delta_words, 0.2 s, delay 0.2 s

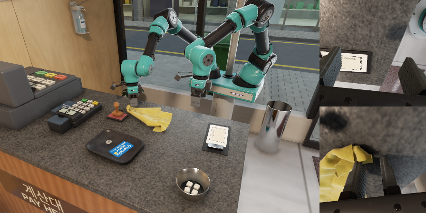R -143 542 980, 2 99 -12, -19 12 97, 26. L 173 440 833, 0 100 -1, 43 1 90, 94. Camera 1423, 0 50 87, 100 1 0

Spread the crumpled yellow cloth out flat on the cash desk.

R left 4 down 1 near 1 tipaway 0
